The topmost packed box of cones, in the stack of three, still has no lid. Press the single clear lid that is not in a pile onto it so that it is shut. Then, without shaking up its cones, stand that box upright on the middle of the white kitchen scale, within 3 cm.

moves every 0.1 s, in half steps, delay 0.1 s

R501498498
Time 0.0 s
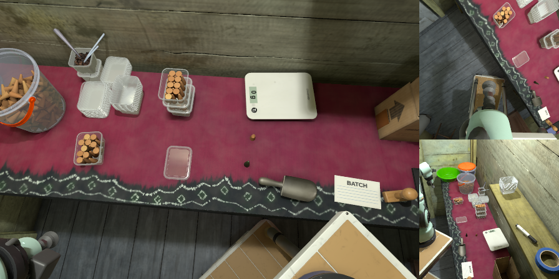C571 R439598244489597523543484589040e508482215

R501500498
R503508503
R505524507498500499500
R504540511e465516502
R507556516498500496500e451524496
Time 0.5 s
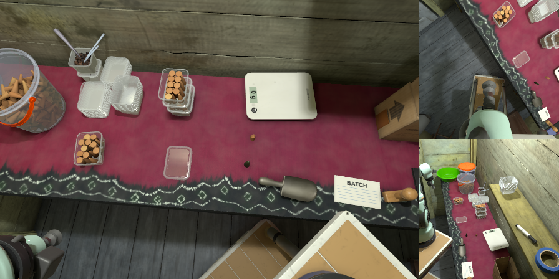C571 R439602245490597522542484589040e504484215

R512570520500500494500e440532496
R516580527500500494500e431540494
R524588533500500494500e424548491
R531592537502500494500
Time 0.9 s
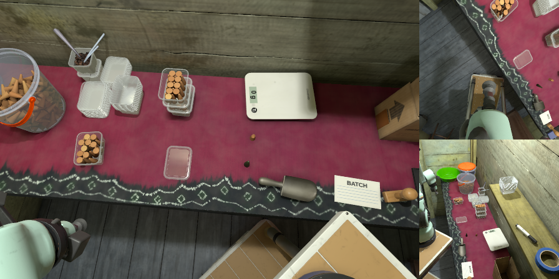C571 R441616250494597521542483589040e493490215

R539592541505500494500
R548588546506498492500
R551580551509496492500
R556568555512494492500
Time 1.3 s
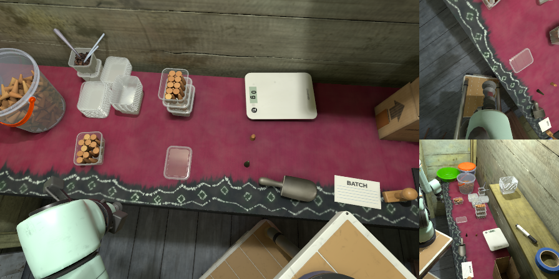C571 R451639261500597525540477589040e470510209

R554554557514492493500
R552538560515490494500
R547524559517488496500e448600443
R543512555517488496500e457602440
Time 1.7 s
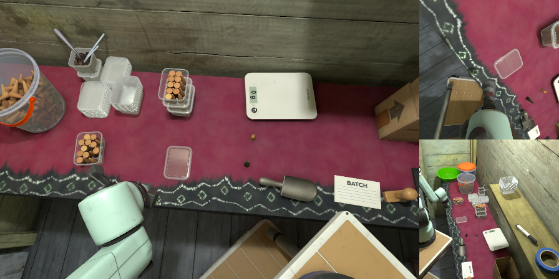C571 R461650272503594533533468588040e460525202

R534500550517488496500e467596443
R525490545515486497500e476588448
R519484537515486497500e483580455
R512482529513488498500e488570461
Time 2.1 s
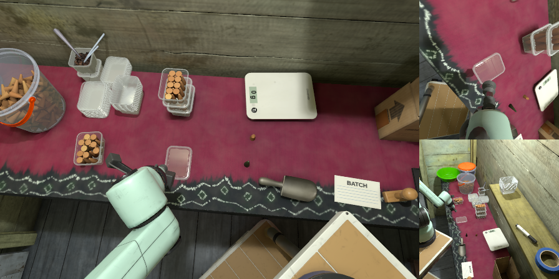C571 R469651285502589546522455586040e451550188

R506482524510488498500e493560468
R504484517508490499500e497546476
R504486511506494500500e499532483
hold
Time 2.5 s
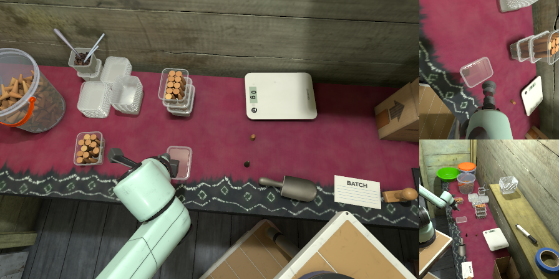C571 R470647289499586552515449585040e450558183

hold
R503498500
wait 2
R504496498
hold
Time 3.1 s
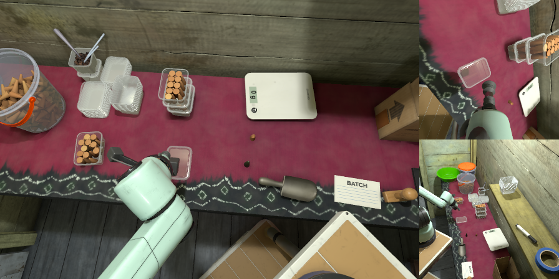C571 R470647290499585553514448584040e450560182

hold
R503500500
R504512501492500501500
R507526504482500500500
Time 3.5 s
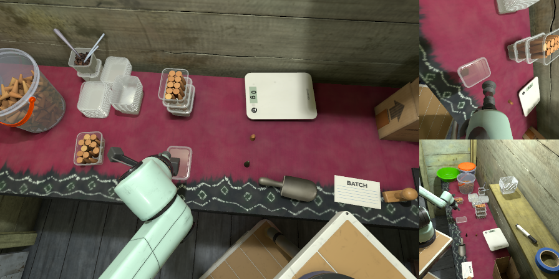C571 R470647290499586552514449585040e450560185

R509540508473500498500
R509548508467498498500
R512550508463500500500
R510550506463500500500
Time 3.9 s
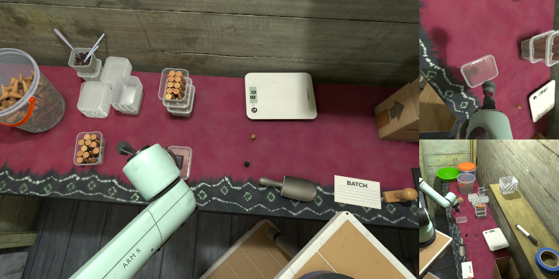C571 R472655292499594535513465593040e448555199

R510548506464500499500e508488609
R509548505466500500500
R506546502473500501500
R503542500482500500500
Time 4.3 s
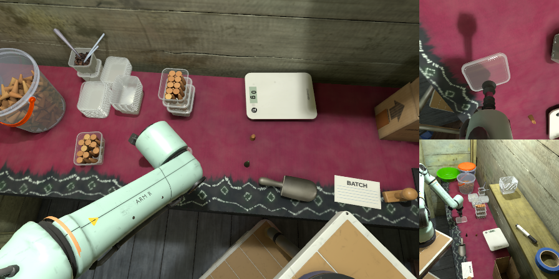C571 R474667293500600509513491599040e450552224

R503532500492500501500
R503524500
R501518498
R501514498
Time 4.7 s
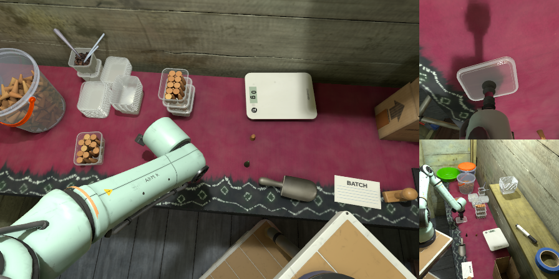C571 R474675293500600500513500599040e450557231

hold
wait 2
R501500498500500500460
hold
hold
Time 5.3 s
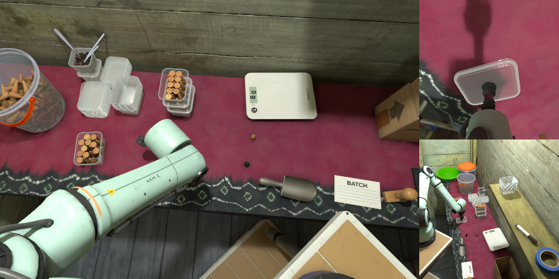C571 R474677293500600500513500599040e450559232

hold
hold
hold
R501490498
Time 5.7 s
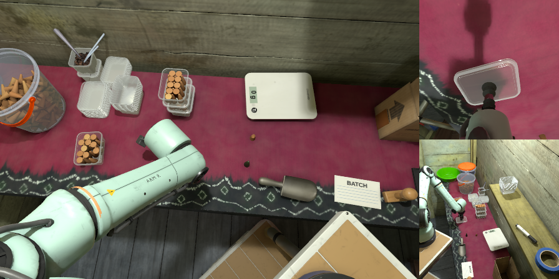C571 R474677293500600500513500599000e450559232

R501476498
R500454500e506462490
R500426500e513438485
R502406504e522418487
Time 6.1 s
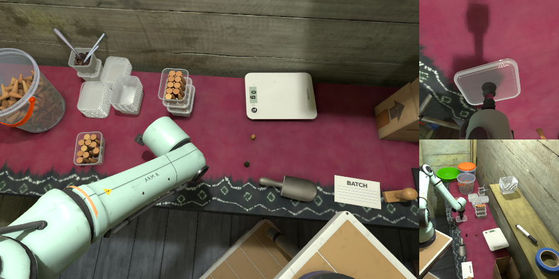C571 R474672293500600501513499599000e450554231

R502398513500502500500e528414492
R502398528e531422500
R502404544e531438510
R502418559498502499500e525458524
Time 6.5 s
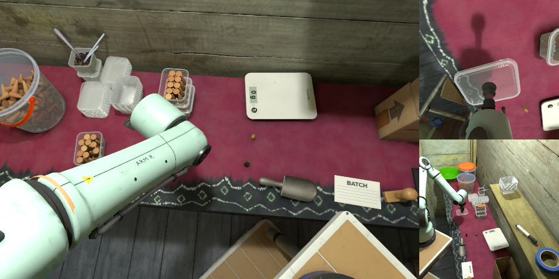C571 R474648298500600501514499599000e458533229

R501432577e520480538
R500450589e514500551
R501468598e512516563
R501482601e511528570
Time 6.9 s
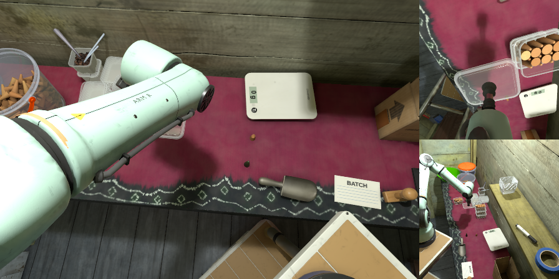C571 R474635313500600500515500599000e461530236

R501490601502502501500e513536574
R503496589e514536567
R501498569e513530553
R501498545e510520535
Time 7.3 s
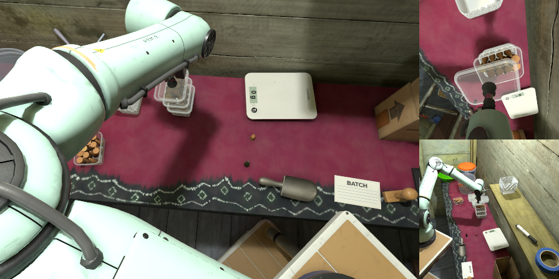C571 R474633337500600500516500599000e464539254

R502498523
R501498508
hold
hold
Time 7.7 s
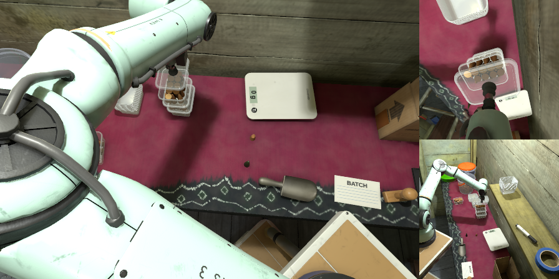C571 R474633342500600501516499599000e465541257

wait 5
R500496497
R498496496
hold
R501498498
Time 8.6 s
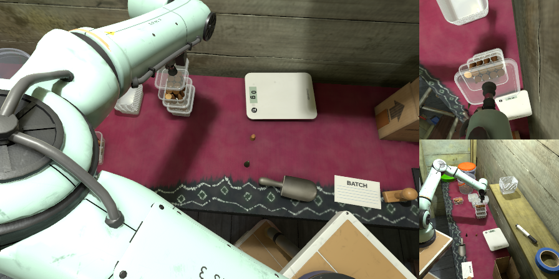C571 R474633342500600501516499599000e465540257

hold
R501500498
R499508492
R499520486499498502500
R500532487499496502500
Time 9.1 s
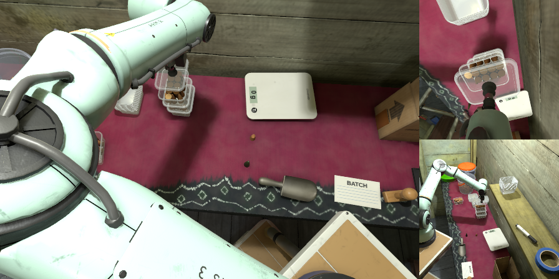C571 R474634341500600501516499599000e465541256

R501538490
R500530494500498500500
R500518497
R501512498
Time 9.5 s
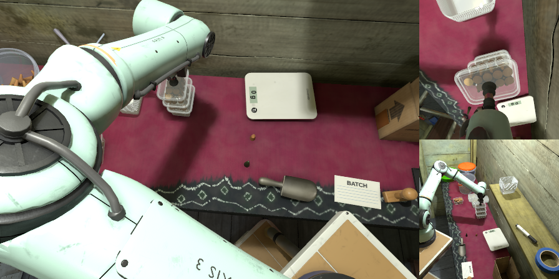C571 R473643339500600500513500599000e464544258

R501510498
hold
hold
R501500498
R501490498e497502495
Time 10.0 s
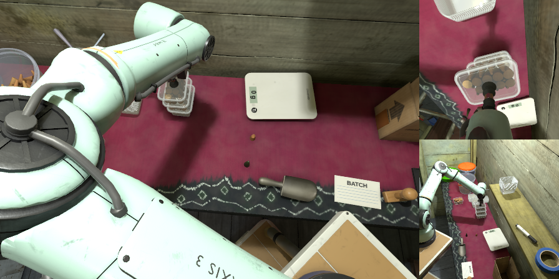C571 R473644340499600500513500599000e464545258

R501478498
R503466497
R503468497
R501478498
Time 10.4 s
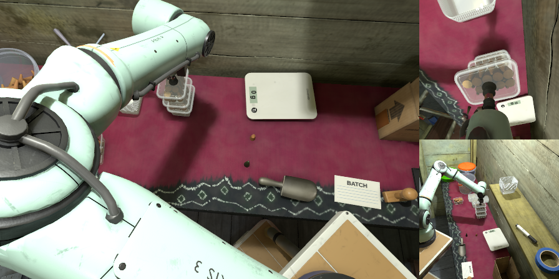C571 R474640339499600500513500599000e464543257

R501488498
hold
hold
hold
